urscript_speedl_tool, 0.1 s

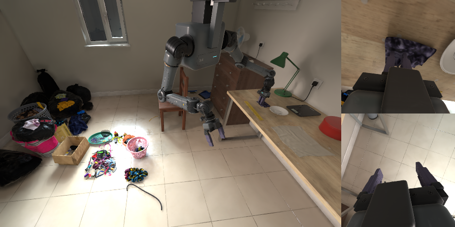R 271 644 596, 34 82 -46, -80 0 -59, 94. L 906 794 1251, 0 100 -1, 21 0 -98, 20. Base. Camera 1607, 0 60 80, 100 0 0

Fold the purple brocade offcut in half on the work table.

speedl(in_tool([0.000, 0.000, 0.000, 0.00, 0.00, 0.00]), a=5) # right
rq_move(0) # right
speedl(in_tool([0.010, 0.015, 0.000, 0.00, 0.00, 0.00]), a=5) # left
rq_move(200) # left
set_base([0.000, 0.000, 0.00])
